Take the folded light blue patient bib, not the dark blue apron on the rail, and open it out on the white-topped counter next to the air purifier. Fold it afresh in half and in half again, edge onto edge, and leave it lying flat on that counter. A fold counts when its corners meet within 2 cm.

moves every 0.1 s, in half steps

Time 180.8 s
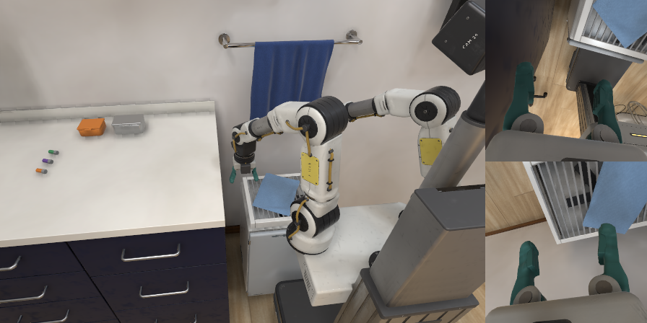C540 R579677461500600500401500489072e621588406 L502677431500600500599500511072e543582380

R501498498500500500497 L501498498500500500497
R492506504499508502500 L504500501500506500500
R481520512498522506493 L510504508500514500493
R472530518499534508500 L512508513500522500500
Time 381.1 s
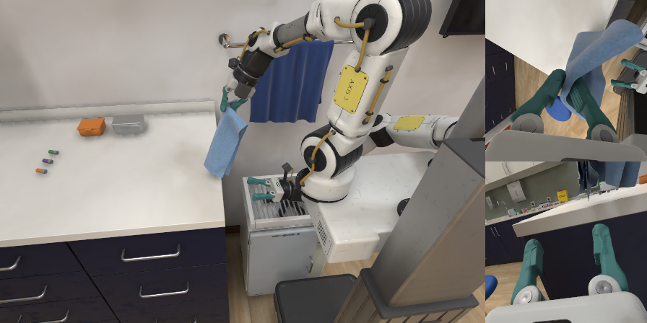C540 R507664408406473480479500598060e612626437 L488601422451587495586550510002e555528364

hold
hold
hold
hold
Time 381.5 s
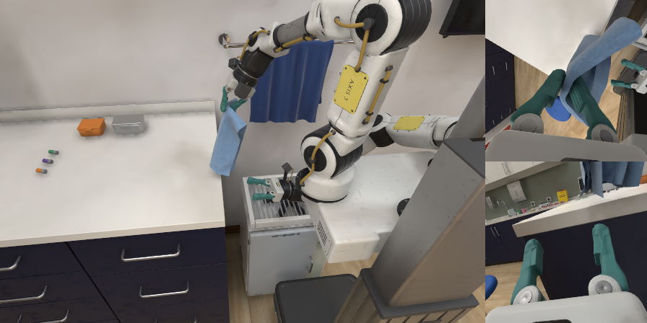C540 R507664408406473480479500598060e612626437 L488601422451587495586550510002e555528364

hold
hold
hold
hold
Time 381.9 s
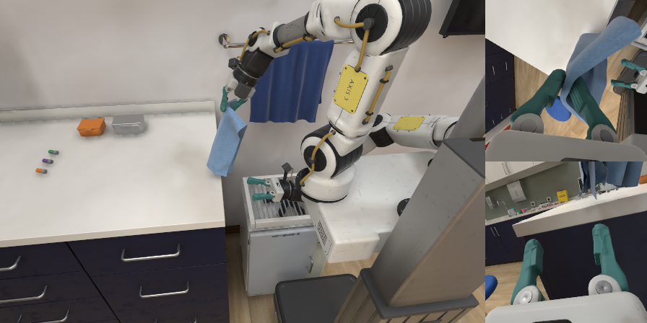C540 R507664408406473480479500598060e612626437 L488601422451587494586550510002e555528364

hold
hold
hold
hold
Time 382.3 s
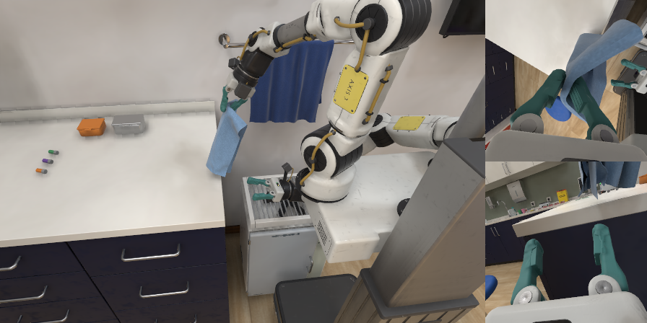C540 R507664408406473480479500598060e612626437 L488601422451587495586550510002e555528364

hold
hold
hold
hold
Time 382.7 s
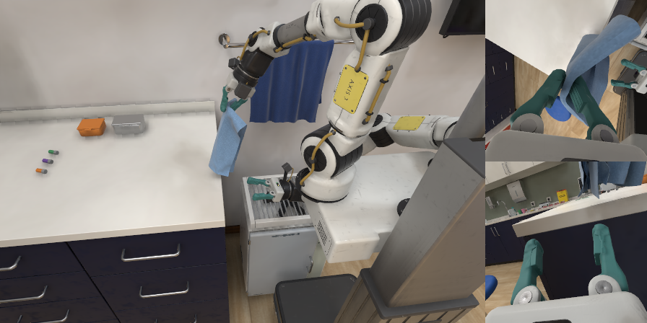C540 R507664408406473480479500598060e612626437 L488601422451587495586550510002e555528364

hold
L501528498500500494500
L501558498503500486500
R501500498 L501576498503500480500
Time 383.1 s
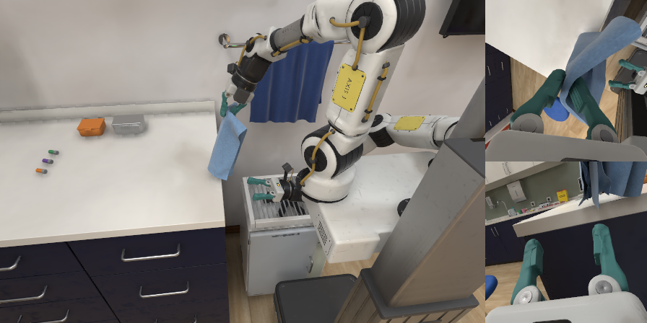C540 R507664408406473480479500598060e612626437 L488607422455589495588546510002e553528367

L501570498502500482500
L503544499502500488500
L503516497
hold
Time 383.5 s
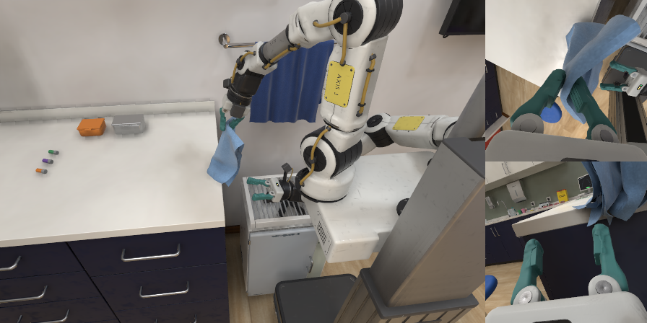C540 R507664408406473480479500598060e612626437 L487617423463593496592537511002e549528372

hold
hold
hold
hold
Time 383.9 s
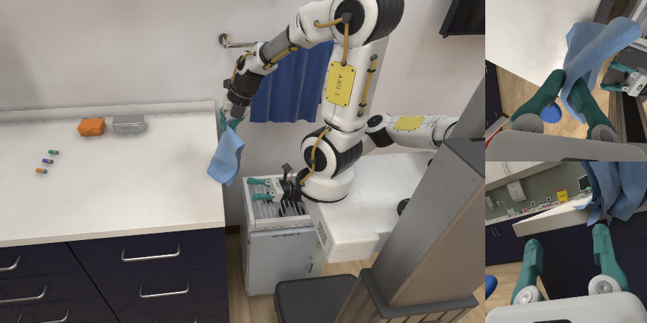C540 R507664408406473480479500598060e612626437 L487617422463593496592537511002e549528372

L503498499
hold
hold
L501498498
hold
hold
L503498499
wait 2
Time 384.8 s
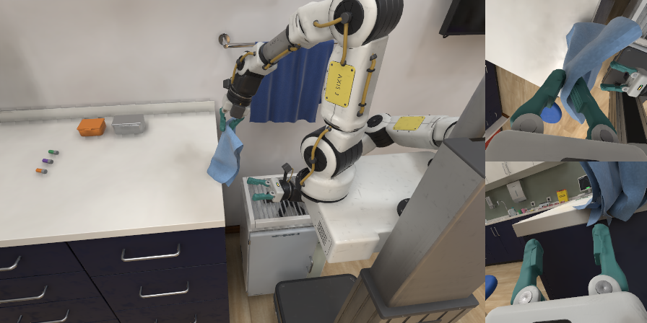C540 R507664408406473480479500598060e612626437 L487617423463593496592537511002e548528372

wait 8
R524492498 L517472500
R546488497 L532450501
R563484495 L550448503501500496500
R568484495 L560468505501500490500
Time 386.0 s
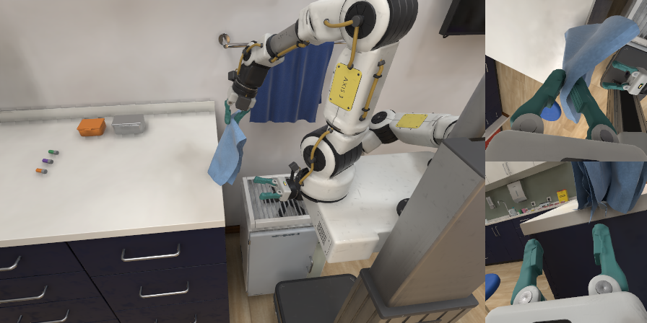C540 R514662408406473480479500598060e618624440 L493610423463593496592537511002e553528367

R559484496 L557502506500500481500
R550486497 L547534504501500473500
R535488498 L527556501503500467500
R522490497 L511564500504500465500
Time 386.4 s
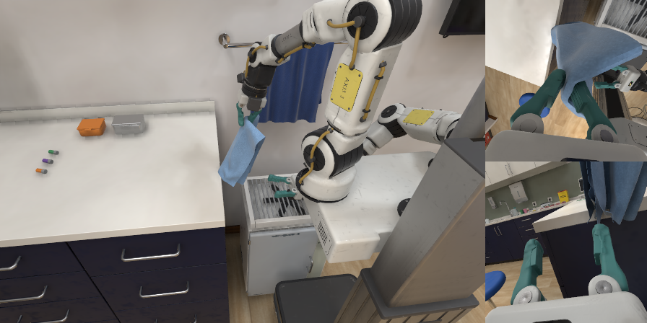C540 R525660407406473480479500598060e626621444 L502615424479598498597521511002e551528368

R516492497e516498504 L499568497504500465500
R515494499 L496562499505500468500
R511496500 L499538497505500481500
L501512498503500492500
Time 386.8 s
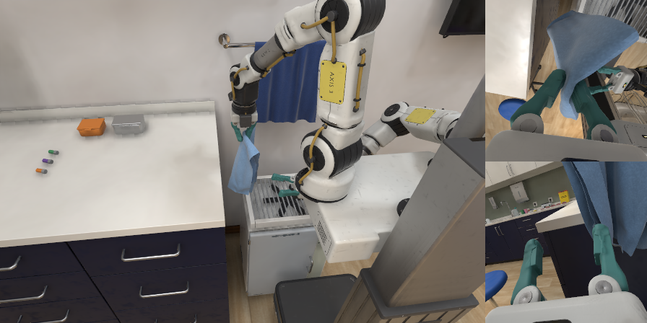C540 R527659407406473480479500598060e628620444 L501628424500600500599500512002e544528377

hold
hold
hold
hold
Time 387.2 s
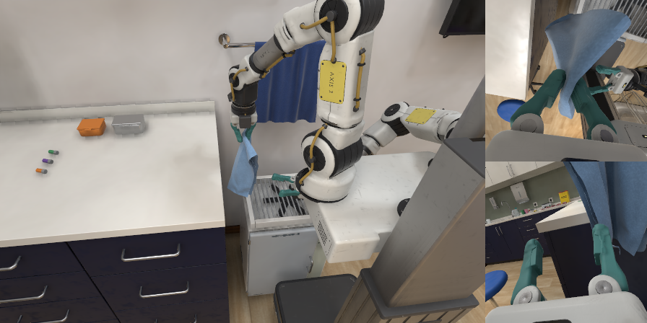C540 R527659407406473480479500598060e628620444 L501628424500600500599500512002e543528377

hold
hold
hold
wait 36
R501488498 L485514495499500496500
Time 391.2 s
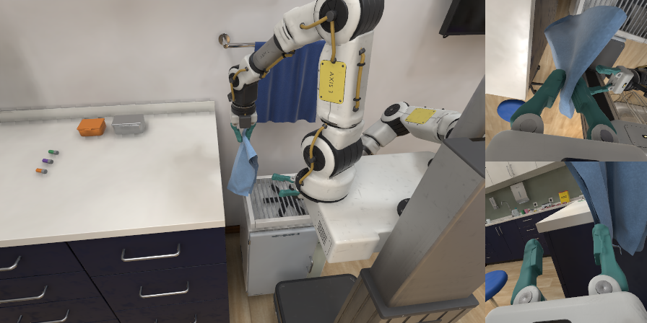C540 R527659407406473480479500598060e628620444 L501628424500600500599500512002e543528377

R498478499 L469528493501500490500
R497474503 L458538493502500488500
R497474503 L455536495502500488500
R495474502 L456532493502500488500
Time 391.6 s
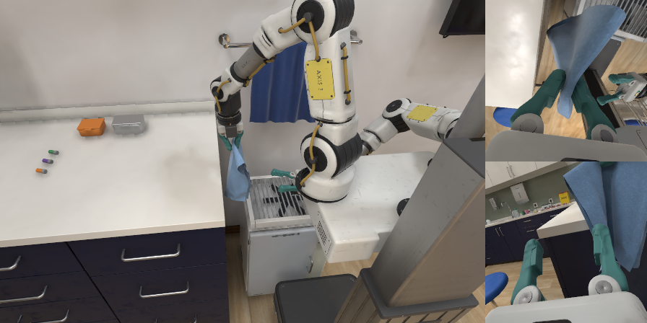C540 R526654408406473480479500598060e629618445 L492636423509600501599491512002e535531386

R493474502 L454528492502500488500
R493474502 L452522491
R490474503 L451518493501500498500
R488474504 L451514493
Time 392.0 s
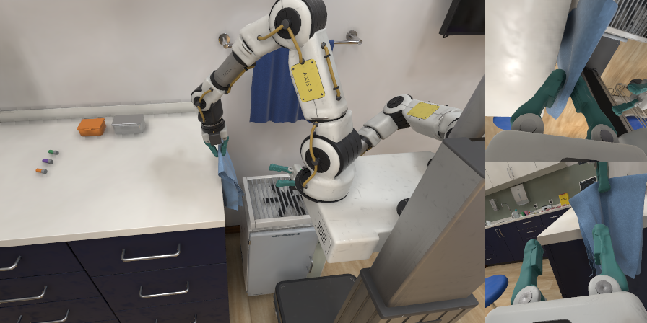C540 R524649409406473480479500598060e629615446 L482640422514599502598486512002e526535392

R488474504 L450510493
R488476504 L448508492
R485476505 L448508492
R483476505 L448508492
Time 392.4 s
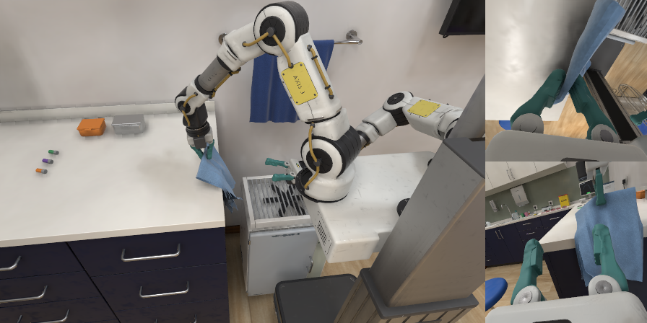C540 R521644410406473480479500598060e628612447 L471643421514599502598486512002e519539395

R485478505e497494501 L448508492500500506500
R485480505e496496501 L448506492499500508500
R485482505e496496501 L448506492499500508500
R485482505 L448506492499500508500
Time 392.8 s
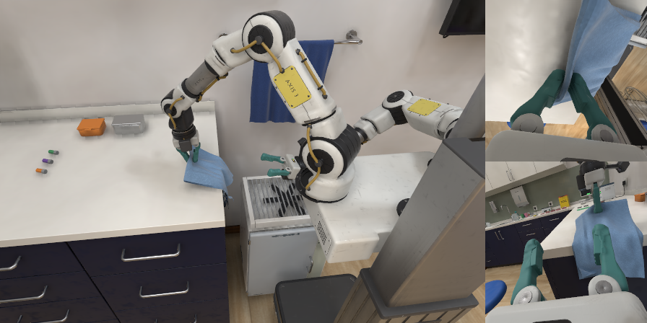C540 R517640411406473479479500598060e627611447 L460645419510599501599490512002e513544397

R485482505 L450506493499500508500
L468502495
R498494499 L490500499501500503500
R503496497
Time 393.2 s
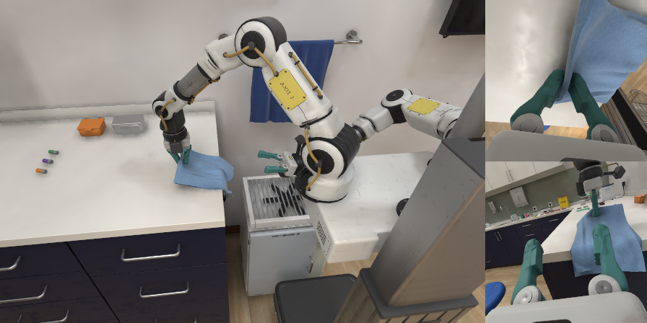C540 R515639412406473480479500598060e626610447 L454646419508600501599492512002e510547397

hold
hold
hold
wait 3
R494498494 L481500495500500506500
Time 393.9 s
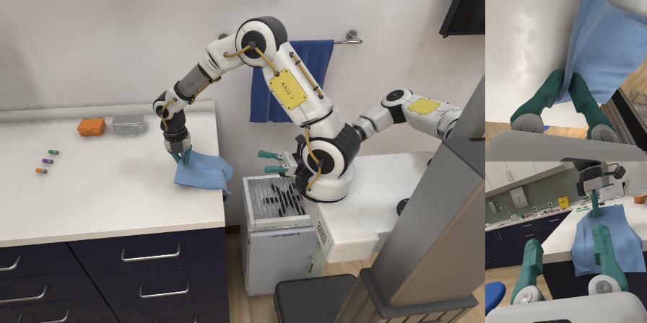C540 R515639412406473480479500598060e626610447 L454646419507600501599493512002e510546397

R486500491 L460504494498500512500
R481500489 L448508492499500515500
R483498489 L448510492498500516500
R483496489 L448508492498500516500
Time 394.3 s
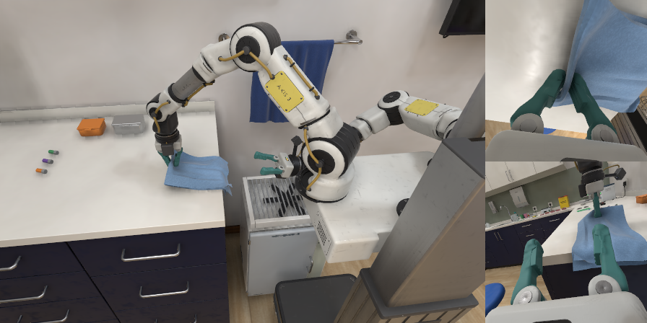C540 R512639410406473479479500598060e623611446 L444648418499600500599501512002e507550398

R483498489 L450508493498500516500
R481498489 L452510491500500513500
R481498487 L454512492500500511500
R481498489 L456514493499500510500
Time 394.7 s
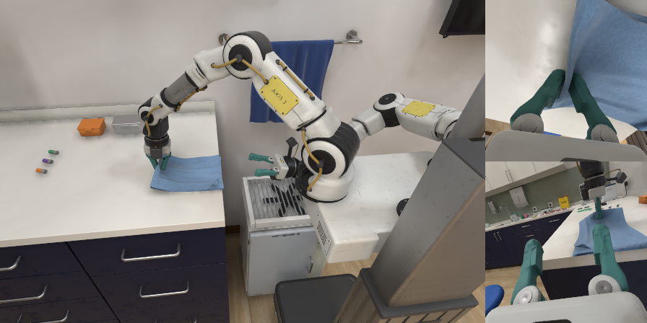C540 R507639408406473480479500598060e619612445 L434650417490600499599510512002e503554399

R481498489 L456514493499500510500
R483498489 L460516494499500508500
R484498490 L465516496500500506500
R486498491 L472518496500500506500
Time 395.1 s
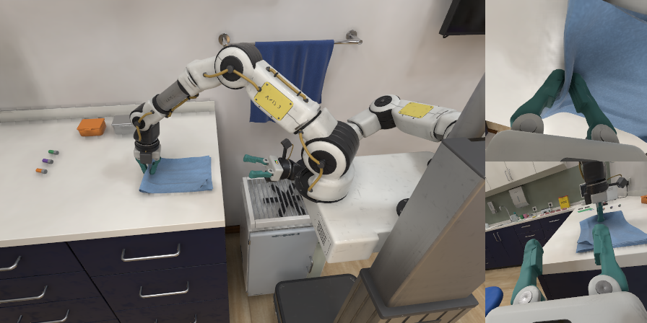C540 R503639407406473480479500598060e615613443 L425654416485599498598515511002e498560400

R489498494 L478516496
R495498496 L489508496
hold
L501496498501500503500
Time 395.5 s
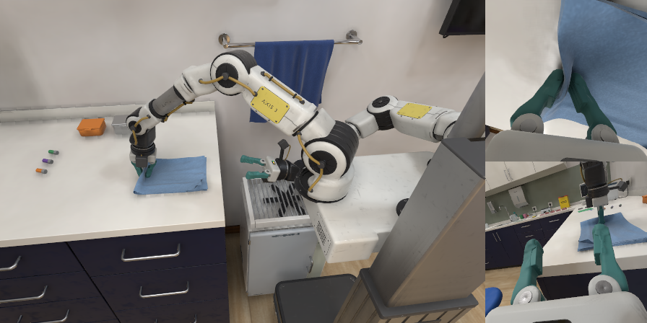C540 R501639406406473480479500598060e614614443 L422656415484599498598517511002e496564400

hold
hold
hold
L494494498499500502512
L489490496500500506527
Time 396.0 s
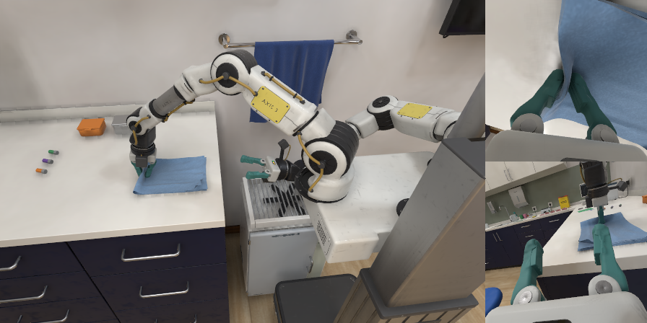C540 R502639406406473480479500598060e614614443 L421656415483598498598518511002e496564400

L484490496499500508500
L482490496499500508500
L472490496499500510500
L460490492500500513500
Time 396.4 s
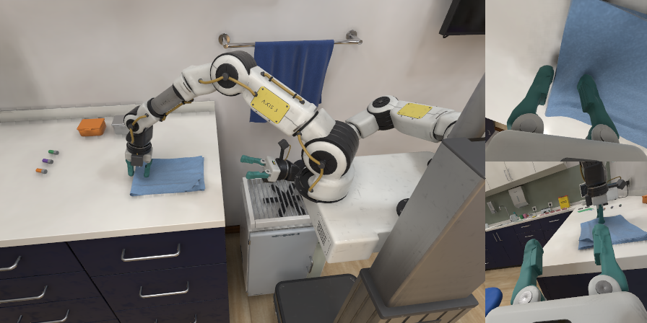C540 R502639406406473480479500598060e614614443 L417654415477597498597523511029e496564400

L458480493499500515500
L471464492499500515505
L513448488500500506500
L558444480500500494507
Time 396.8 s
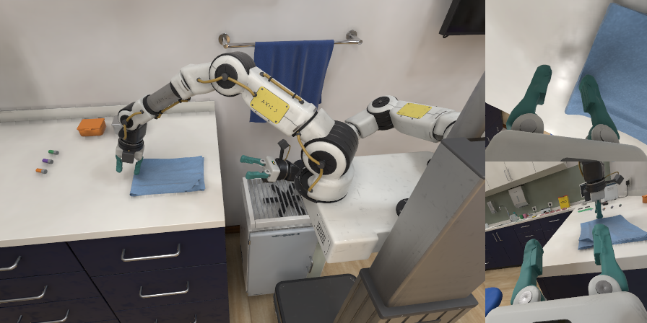C540 R501639406406473480479500598060e614614443 L412648413469595497595531511034e497562399

L592454474502500484500
L610468472502500477506
L616484467502500475500
L616494467502500475506
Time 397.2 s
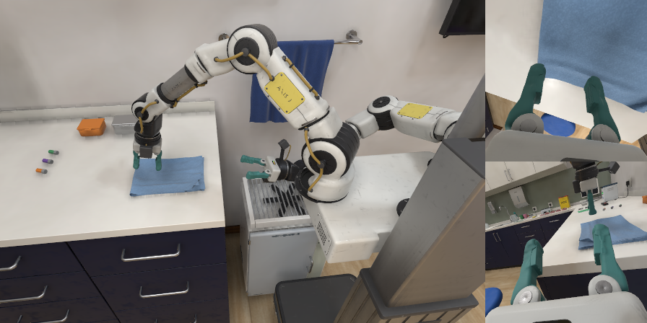C540 R502639406406473480479500598060e614614443 L432642408481598498598519511048e507548395

L617502465502500477500
L617508463501500479507
L617512463501500479500
L612514466500500481500
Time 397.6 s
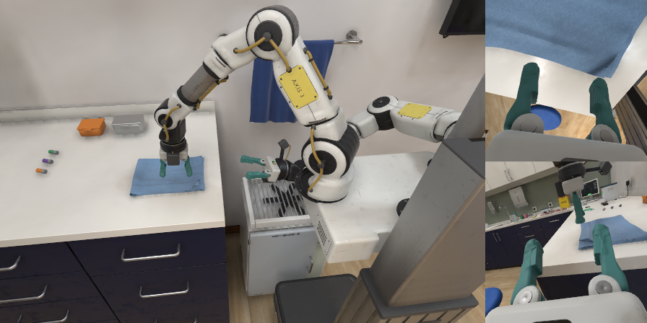C540 R502639406406473480479500598060e614614443 L454643401494600500599506511061e516539389

L573508480500500487500
L533502491
hold
hold
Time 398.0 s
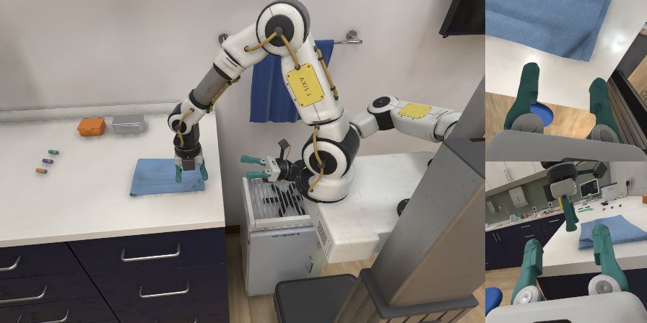C540 R502639406406473480479500598060e614614443 L463644398500600500599500511061e519537387

L503500499501500498500
hold
hold
Re494492500
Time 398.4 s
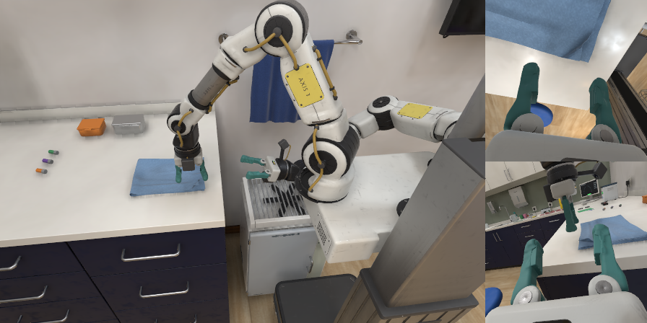C540 R502639406406473480479500598060e614614443 L464645398500600500599499511061e518537387

Re481472500
Re467456497
R501500498e460450492
R494524492e456480482
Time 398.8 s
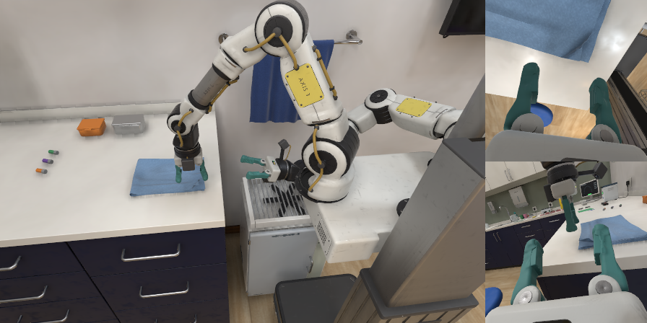C540 R502639406406473479479500598060e609606442 L463645399500600500599500511061e518537387

R483560483
R474588478
R469594478
R469590478
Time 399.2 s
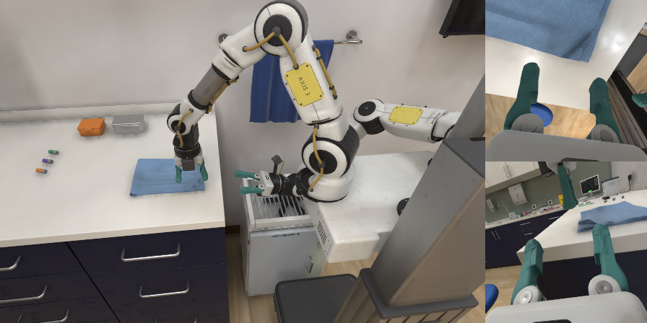C540 R496654403406472479478500598060e599615434 L463645399500600500599500511061e518537387

R467584480e453556434
R476560485e460536445
R488530492
R499506497
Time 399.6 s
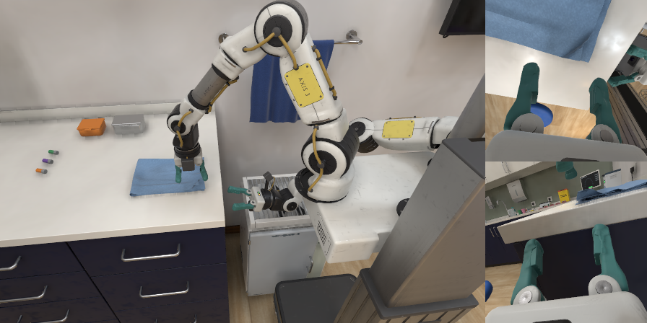C540 R491666400406472479478499598060e592623424 L463645398500600500599500511061e518537387

hold
hold
L498502506500514500492
L495506513500530500484
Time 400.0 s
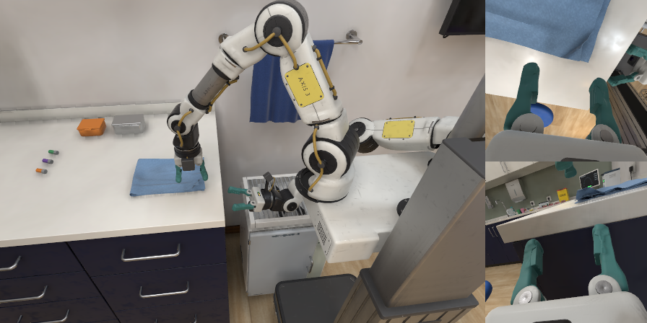C540 R491666400406473480479500598060e592623424 L463645399501600500600499508061e518537388

L494510517500540500500
L494510517502540501477
L494510517502538501500
L494508517499538502493
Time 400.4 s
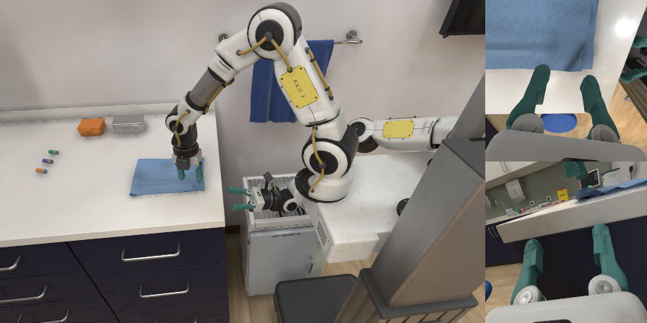C540 R491666400406473480479500598060e592623424 L462647403501600500598499481038e515539388

L495510515499538502500
L497512514500534500500
L502520505500522500500
L507526498
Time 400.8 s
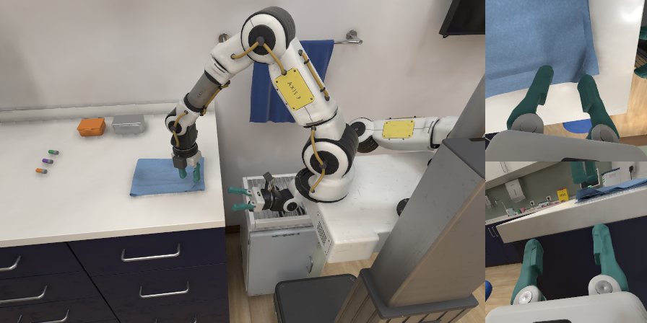C540 R491666400406473480479500598060e592623424 L461650406501600500591499459030e512541389

L510526495
L513522494
L510518495
L510516495
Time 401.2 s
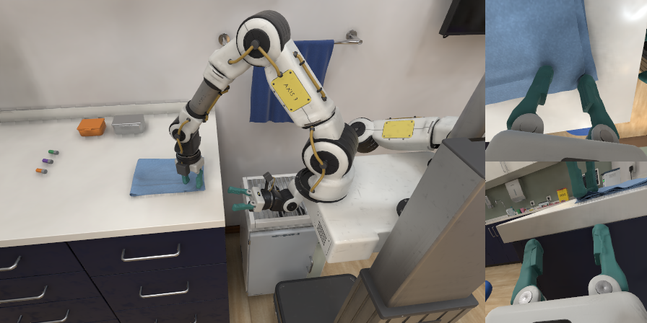C540 R491666400406473480479500598060e592623424 L462656405500600500591499459030e510543390

hold
hold
L503502499
hold
hold
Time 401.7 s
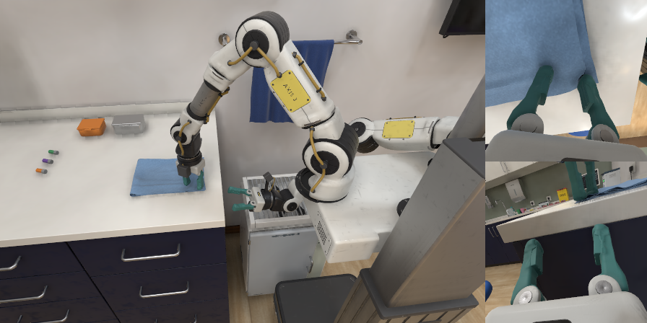C540 R491666400406473480479500598060e592623424 L463657405500600500591500459030e510543390

L503494497
L503486497502498501511
R503498499 L501472492502490501500
L499458485500482500526
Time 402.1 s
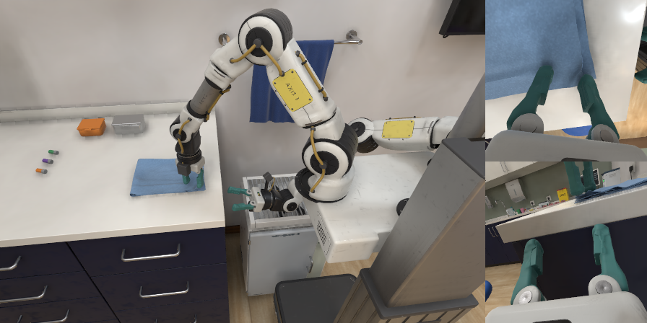C540 R491666400406473480479500598060e592623424 L463653404500600500593500463030e511542389

L495450477500476500500
L496450475500474500500
L498468482500480500500
L501486492
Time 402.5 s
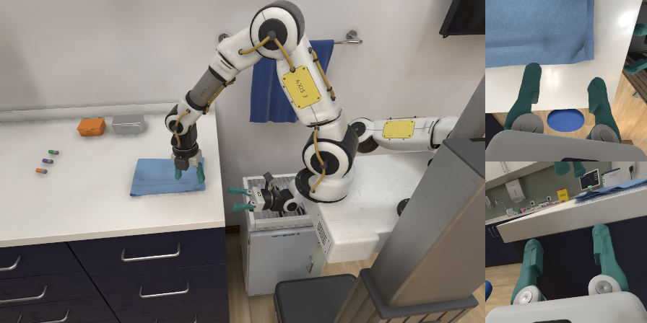C540 R491666400406473480479500598060e592623424 L462645400500600500597500477056e516538387

hold
hold
hold
hold
R518498479500504500500 L491460497504494512500
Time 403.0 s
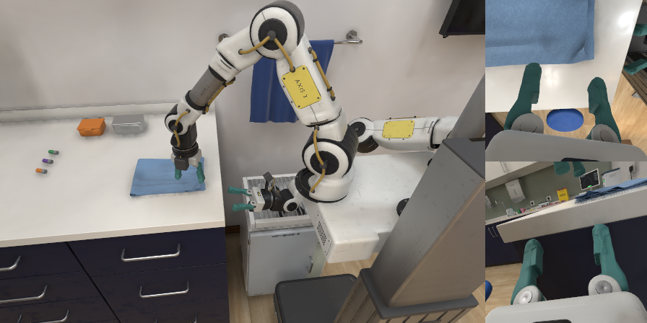C540 R491666400406473480479500598060e592623424 L462645400500600500597500477056e516538387

R533498461500508500500 L479424493510488527500
R544496450500510500500 L474400489512484536500
R544496450499510502500 L477402487512484536500
R542498449499510502500 L474402491511484534500
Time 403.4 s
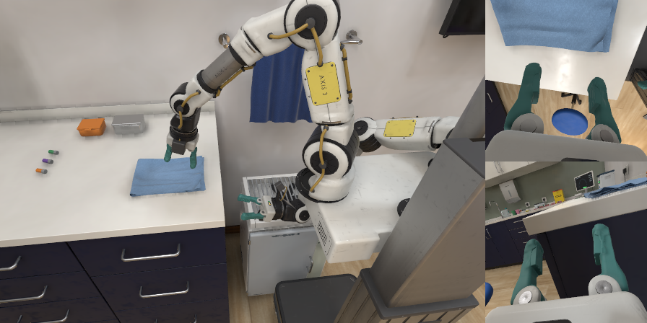C540 R500666390405473487486500599060e595624427 L456626398476597507596525489056e530531380

R538498454500508500500e503506499 L475410493510484531500
R525498471e498500499 L483440494508490520500
R510498489502502501500e496500499 L495476496504496508500
hold
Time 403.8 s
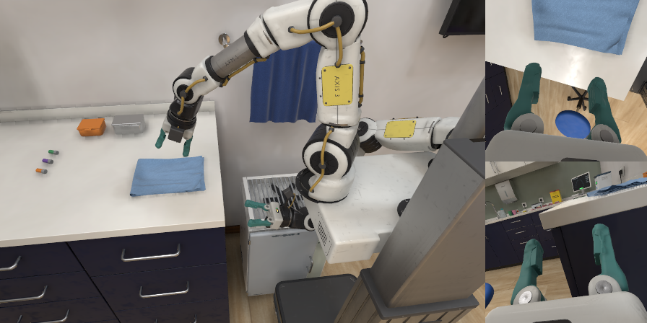C540 R504666385404473490490499599060e596625427 L453616397464593509593536496056e538529375

hold
hold
hold
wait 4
L504498499
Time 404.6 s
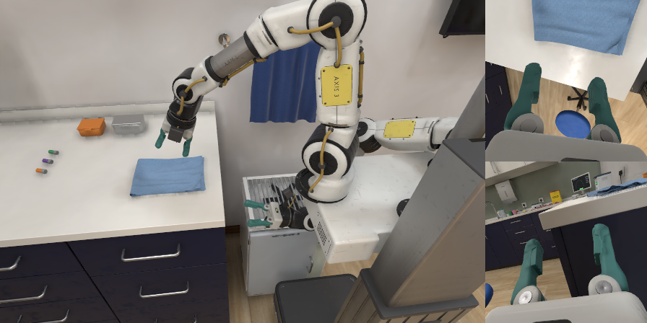C540 R504666385404473490489499599060e596625427 L453616397464593509593536496056e538529375

hold
hold
hold
hold
